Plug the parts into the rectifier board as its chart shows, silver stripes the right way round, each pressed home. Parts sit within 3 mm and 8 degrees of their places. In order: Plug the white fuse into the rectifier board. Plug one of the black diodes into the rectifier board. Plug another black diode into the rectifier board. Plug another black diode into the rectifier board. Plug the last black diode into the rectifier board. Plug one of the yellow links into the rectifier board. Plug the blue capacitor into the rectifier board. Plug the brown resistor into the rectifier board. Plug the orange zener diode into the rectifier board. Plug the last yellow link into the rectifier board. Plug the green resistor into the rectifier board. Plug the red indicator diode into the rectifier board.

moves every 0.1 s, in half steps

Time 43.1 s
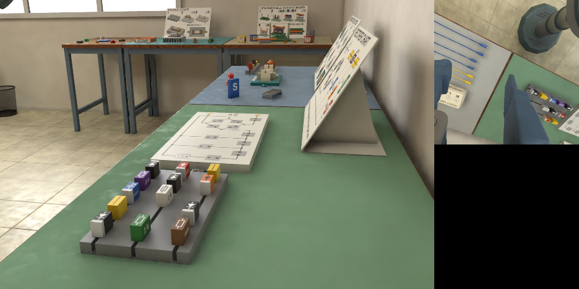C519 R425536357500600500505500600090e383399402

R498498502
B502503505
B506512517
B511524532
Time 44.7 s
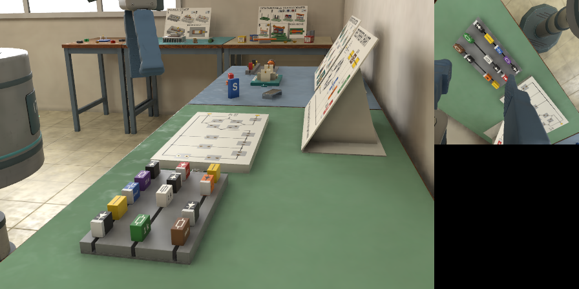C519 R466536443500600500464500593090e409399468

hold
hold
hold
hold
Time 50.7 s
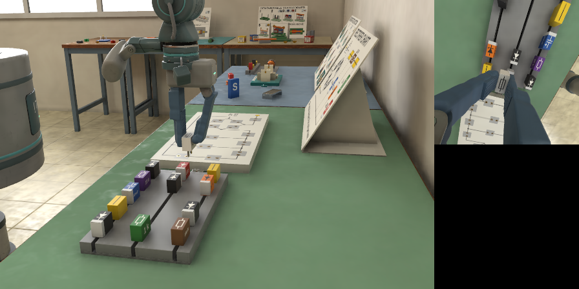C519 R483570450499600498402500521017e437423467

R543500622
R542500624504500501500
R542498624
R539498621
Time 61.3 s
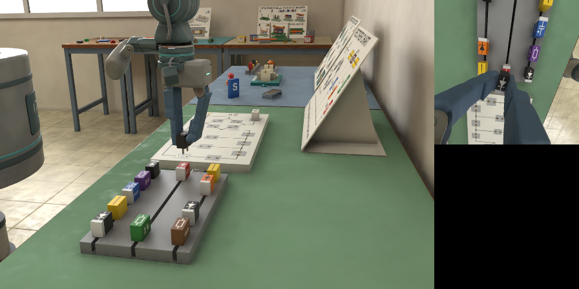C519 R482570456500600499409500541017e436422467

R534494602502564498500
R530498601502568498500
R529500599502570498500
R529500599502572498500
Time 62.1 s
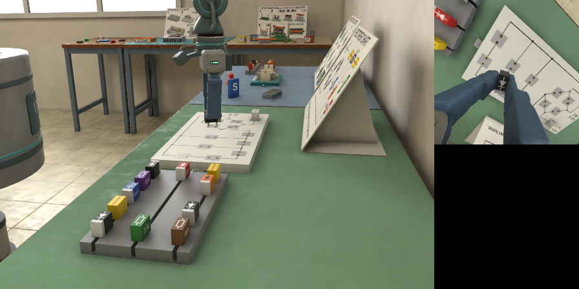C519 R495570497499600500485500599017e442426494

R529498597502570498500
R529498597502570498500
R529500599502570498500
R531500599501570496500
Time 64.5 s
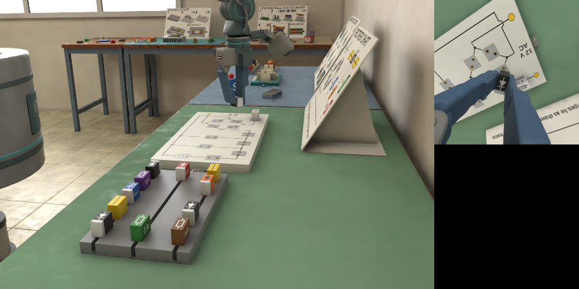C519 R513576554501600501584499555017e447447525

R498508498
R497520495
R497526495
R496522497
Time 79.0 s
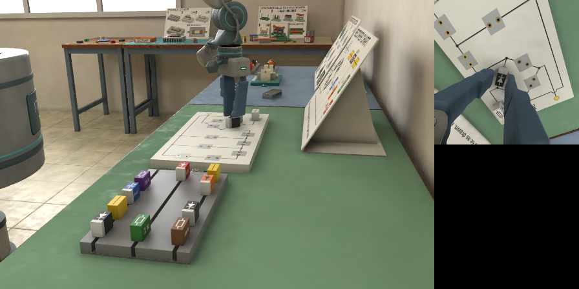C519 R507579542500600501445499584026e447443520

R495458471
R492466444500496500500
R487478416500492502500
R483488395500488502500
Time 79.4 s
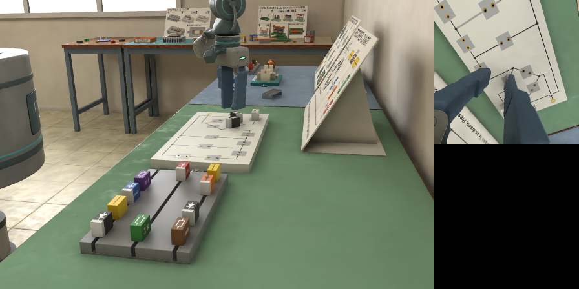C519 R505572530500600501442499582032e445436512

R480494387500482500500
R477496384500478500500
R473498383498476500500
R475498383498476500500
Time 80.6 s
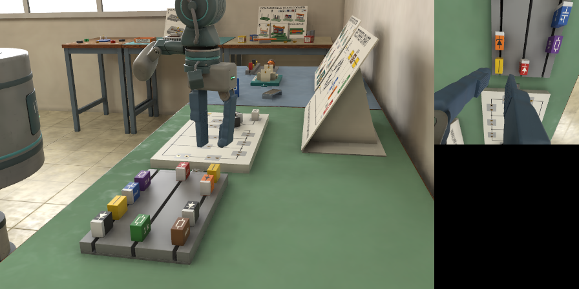C519 R493572455500600501410499543032e441428466

R475498380498476500500
R477498382498478500500
R477498382498480500500
R480502390498486500500
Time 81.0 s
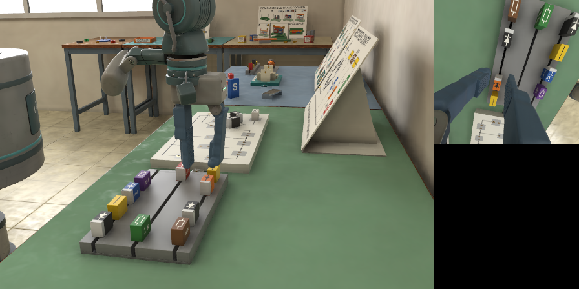C519 R487572425500600501403500524032e436430450

R481508407498492502500
R486514434
R493518462496500499500
R497516483
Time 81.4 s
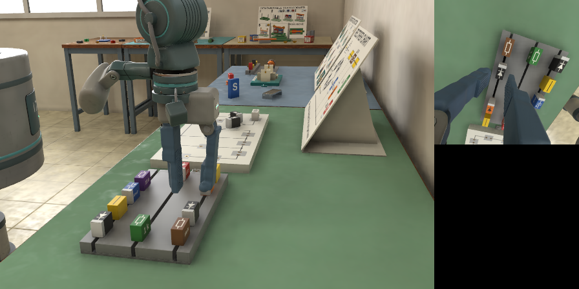C519 R484575410500600501402500520032e435435441

R497506495
hold
hold
hold
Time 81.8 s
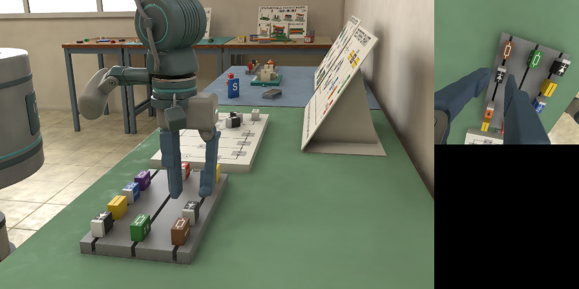C519 R484577409500600500402500520032e435436441

R502510502
R504522503
R502528500
R502526500
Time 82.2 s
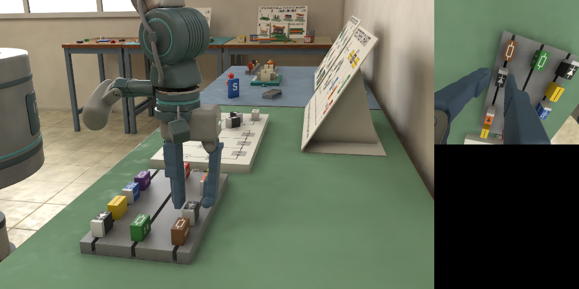C519 R485582409500600500402500520032e437440440

R500522500
R502518500
R502512500
R504508503
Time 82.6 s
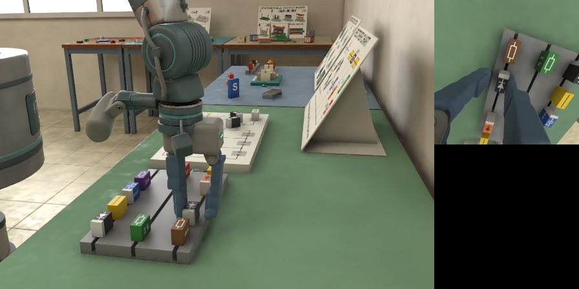C519 R486586409500600500402500520032e439444439

hold
hold
hold
R500498500500500500468
hold
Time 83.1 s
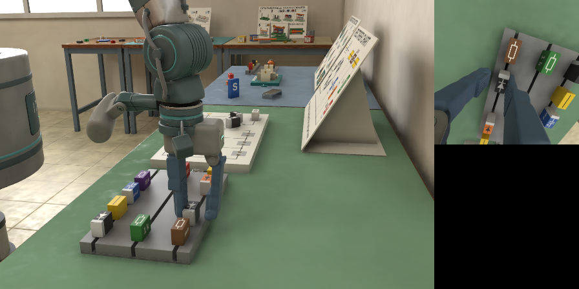C519 R486586409500600500402500520032e439444439

hold
hold
hold
hold
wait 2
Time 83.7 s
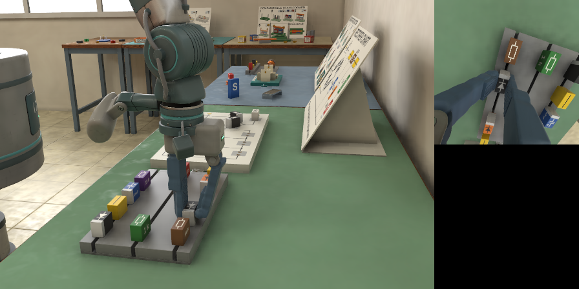C519 R486586409499600500402499520017e439444439

R500490502
R500484502
R500474502
R500464500
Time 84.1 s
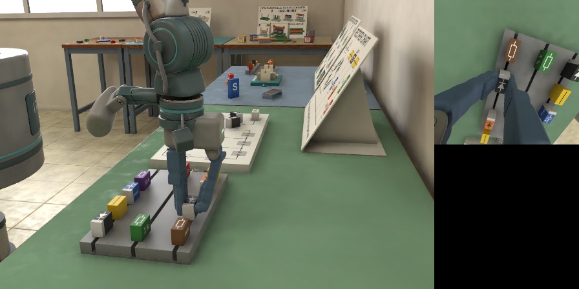C519 R486584409499600500402499520017e438443440

R502456502
R499454506
R500454520
R501458541
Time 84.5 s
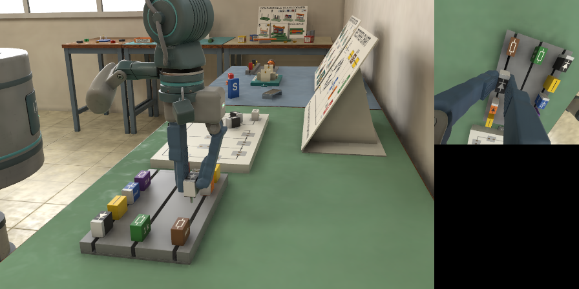C519 R487574412500600500402500520017e436436442

R503468570500504500500
R503478594500510500500
R504488611502514500500
R505494617502518500500
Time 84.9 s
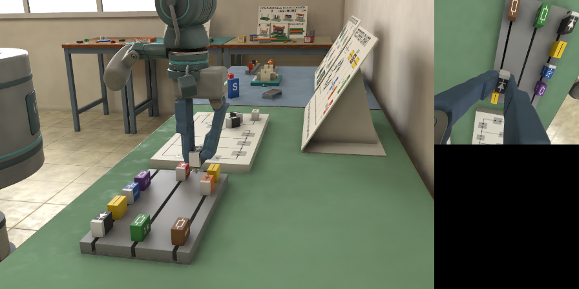C519 R488570433500600499404500529017e437428454

R504496621502520500500
R504496623502522500500
R504498623502522500500
R502500622502522500500
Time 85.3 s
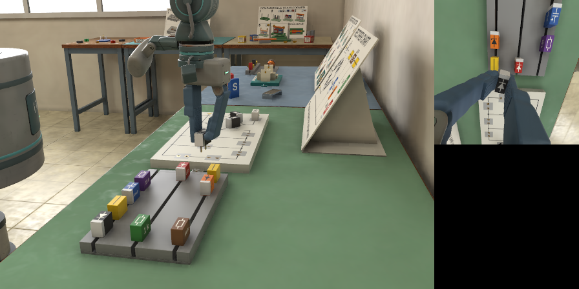C519 R490570460499600499410500544017e440425469

R502500622502522500500
R503500625502522498500
R507498625502522498500
R509494626502522500500
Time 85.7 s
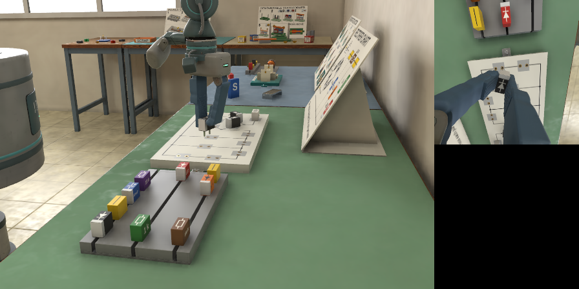C519 R491570483500600499418500557017e441425486

R509494626504522501500
R509496626504522499500
R510496624502522498500
R512496624502522500500
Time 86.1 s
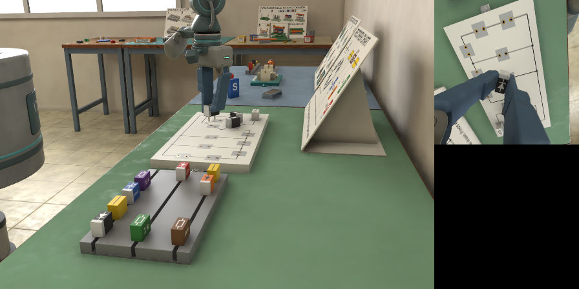C519 R494570514499600499431500572017e441426502

R507498625502522500500
R505500625502522500500
R506500621502518498500
R507502615502514498500
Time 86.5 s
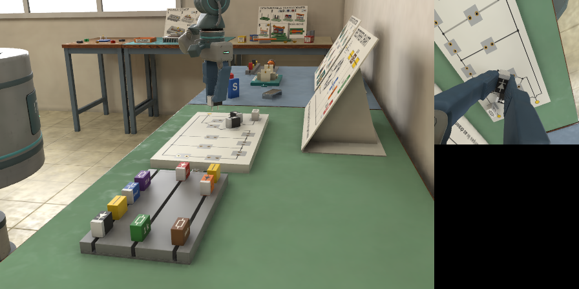C519 R495570538499600499441500581017e440430518

R506506601502510500500
R505512584
R504516556
R502518531502500498500
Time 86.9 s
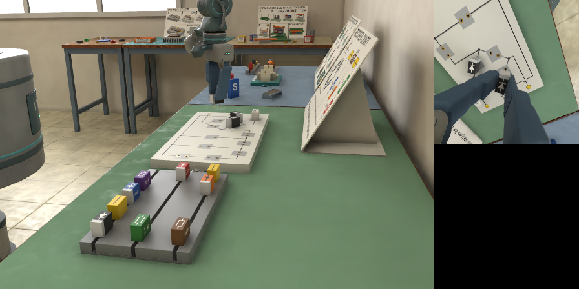C519 R497574557499600500445499584017e440437528

R500512512
hold
hold
hold
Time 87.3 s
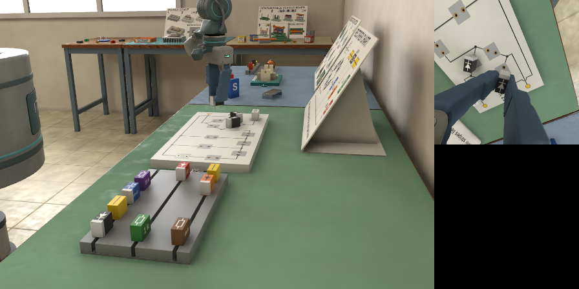C519 R497575558499600501445499584017e441439529

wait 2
R501498496
hold
R499496496
hold
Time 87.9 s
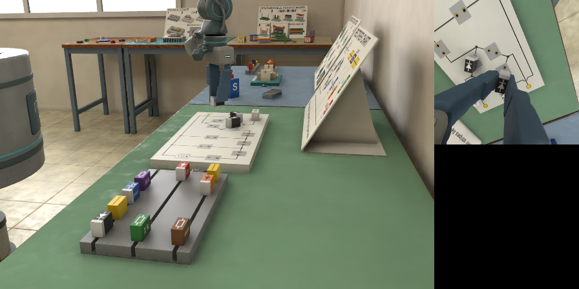C519 R497575557499600500445499584017e441439529

hold
R498498500
R498506500
R496518499
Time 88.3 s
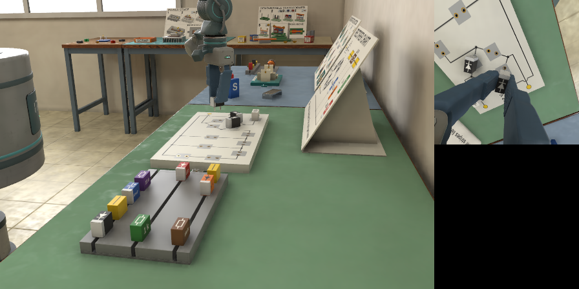C519 R497575557499600500445499584017e441439529

R496524499
R498524500
R500520498
R498516498
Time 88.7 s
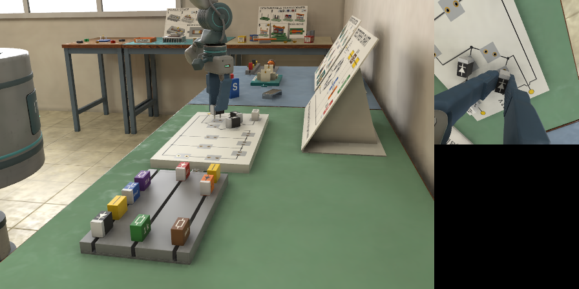C519 R497582557499600500445499584017e443443530

R498514498
R498514500
R498514500
R498516500
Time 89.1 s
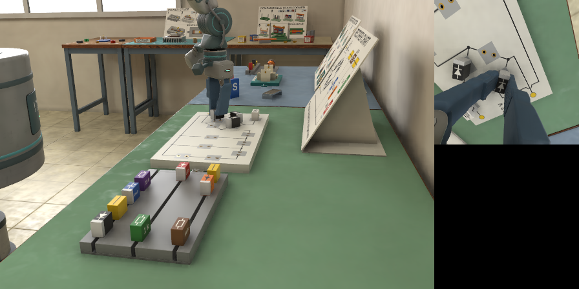C519 R497585557499600500445499584017e444445530

R498518498
R498518498
R498520498
R498516498
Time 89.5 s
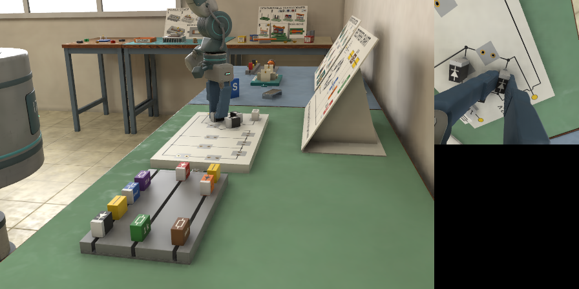C519 R497586557499600500445499584017e444447531

R498512498
R498506498
R498502498
R498498498
hold
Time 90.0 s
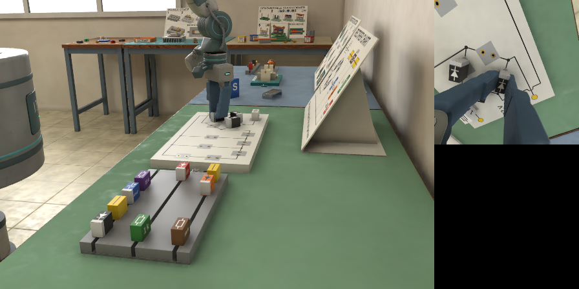C519 R497586557499600501445499584017e444447530

hold
R498498500500500500515
R498498500500500500509
hold
hold
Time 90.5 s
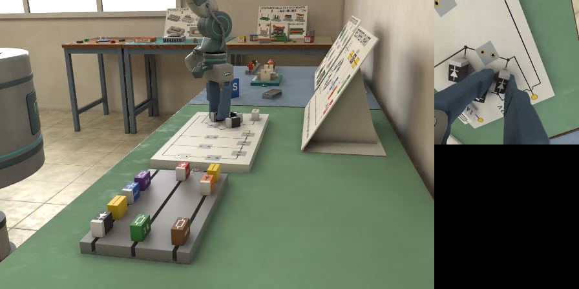C519 R497586558499600500445499584026e444447531

hold
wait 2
R498494502
R495486503
R496476501
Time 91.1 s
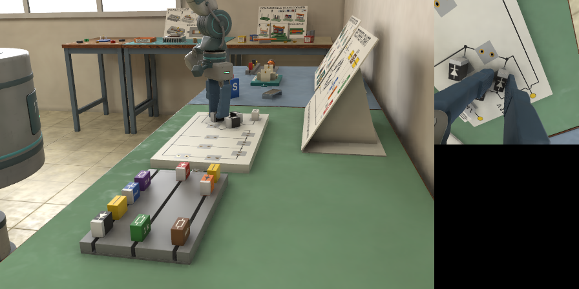C519 R496585558499600500445499584026e444446531

R498464500
R498456498
R496454489500500500506
R491456470
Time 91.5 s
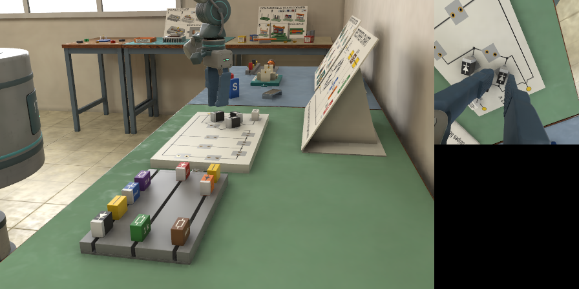C519 R496576557500600501445499584026e441440529

R484464442500498500500
R477476412500494500500
R473488393500490502500
R468494386500486502500
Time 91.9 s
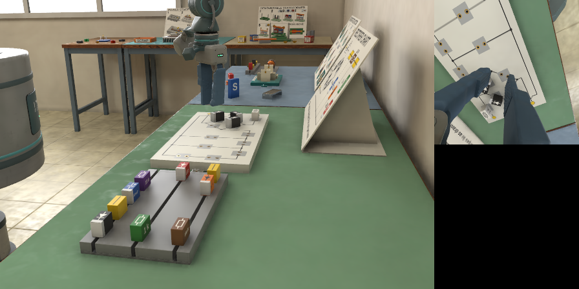C519 R491572537499600501440499580032e440430519

R466498384500482500500
R465498382498480500500
R465500382498480500500
R464500384498480500500
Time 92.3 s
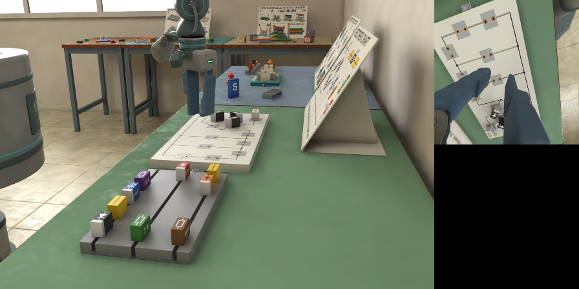C519 R484572511500600501429499570032e439424504

R464498384498482502500
R463498383498482502500
R464498384498480500500
R464498384498480500500
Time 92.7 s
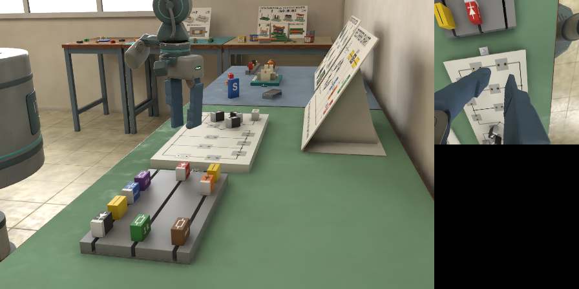C519 R477572489500600501420499560032e438421488

R464500384498480502500
R467500382498480502500
R469498382498480500500
R467496382496480499500
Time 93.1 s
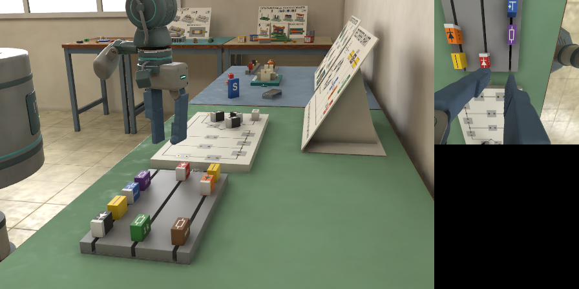C519 R469572460500600501411499545032e435420470

R464496384496480499500
R464496384498480500500
R464496384498480502500
R465496382498480502500
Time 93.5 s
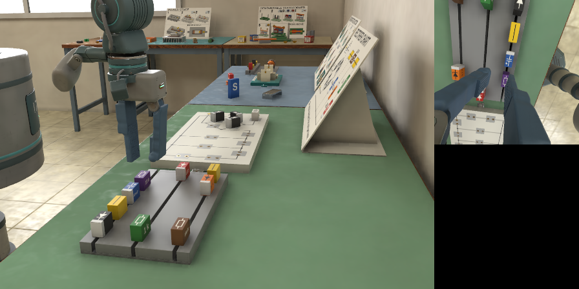C519 R461572434500600501405500530032e429420454

R467498380498482500500
R465500380498486500500
R468504388496490499500
R473510405
